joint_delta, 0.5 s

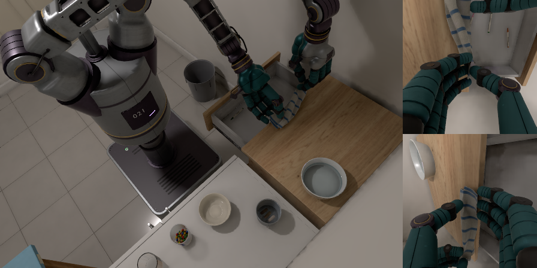R joints -72 85 -9 93 -90 40 -29, 524 422 181, 72 2 -69, -69 0 -72, 33, tips 0 -32 231, 37 30 234, 0 30 234, -37 32 235. L joints 72 44 45 103 113 -50 -171, 523 606 236, 0 0 -100, -100 1 0, 0, tips 0 14 230, 37 -6 233, 0 -14 236, -37 -7 232. Torso joints 180. Camera 924 -135 1220, -46 22 -86, 65 74 -15

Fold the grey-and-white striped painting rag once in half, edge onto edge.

R495519501492496501515502t500499500i500501500m500501500r500498500 Lt500493497m500508497r500500500
